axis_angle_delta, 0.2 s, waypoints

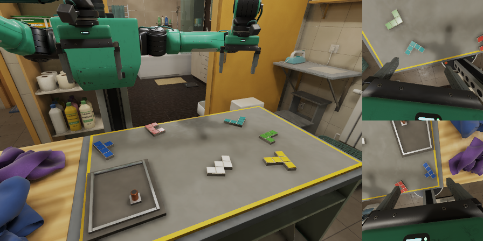R 501 -7 295, 0 0 -100, 0 -100 0, 110. L 434 484 261, 0 0 -100, -40 -92 0, 110. Camera 1032 50 427, -83 29 -48, 33 95 1

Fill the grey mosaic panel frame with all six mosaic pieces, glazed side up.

right position: 0.0 0.0 0.0; rotation: 0.55 -0.82 0.13 0.1
left position: -0.1 -0.1 0.1
